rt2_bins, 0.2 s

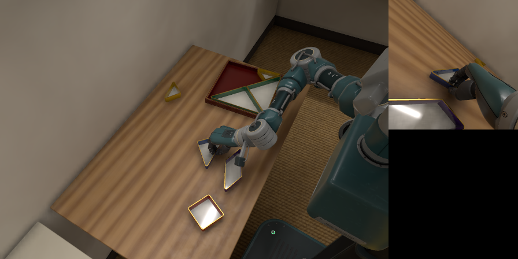R 429 -42 20, 15 2 -99, 98 9 15, 0, tips 14 42 124, 24 54 125, 3 54 125, -10 40 59, -21 40 53. Camera 167 436 908, 35 -47 -81, -83 -56 -3

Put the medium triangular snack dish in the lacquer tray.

0 128 127 129 128 128 128 255 128 128 128 128 128 128 128 128 128 128 128 128 128 129 127
